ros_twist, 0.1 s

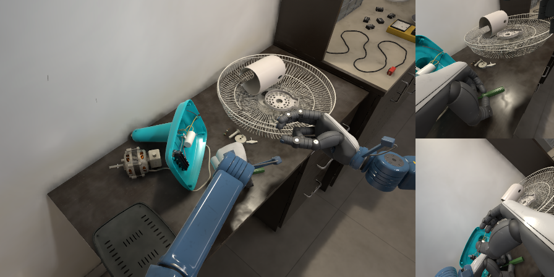R 585 -198 974, 71 71 -1, 71 -71 1, 38, tips 22 37 177, 34 96 178, 9 96 178, -14 57 94, -31 56 85. L 654 -144 748, -17 -29 -94, -87 50 0, 1, tips 24 -48 154, 26 -80 156, 9 -61 100, -14 -57 90, -30 -56 80. Camera 324 402 1636, 45 -48 -75, -72 -69 2

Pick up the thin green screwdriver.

right_twist: {linear: {x: 0.000, y: 0.000, z: 0.000}, angular: {x: 0.00, y: 0.00, z: 0.00}}
right_gripper: {position: 0.038}
right_thumb: {thumb_x: 0.000, thumb_y: 0.000, thumb_z: 0.000}
right_index: {index_x: 0.000, index_y: 0.000, index_z: 0.000}
right_middle: {middle_x: 0.000, middle_y: 0.000, middle_z: 0.000}
right_ring: {ring_x: 0.000, ring_y: 0.000, ring_z: 0.000}
right_little: {little_x: 0.000, little_y: 0.000, little_z: 0.000}
left_twist: {linear: {x: 0.000, y: 0.000, z: 0.000}, angular: {x: 0.00, y: 0.00, z: 0.00}}
left_gripper: {position: 0.000}
left_thumb: {thumb_x: 0.000, thumb_y: 0.000, thumb_z: 0.000}
left_index: {index_x: 0.000, index_y: 0.000, index_z: 0.000}
left_middle: {middle_x: 0.000, middle_y: 0.000, middle_z: 0.000}
left_ring: {ring_x: 0.001, ring_y: -0.009, ring_z: -0.008}
left_little: {little_x: 0.000, little_y: 0.000, little_z: 0.000}
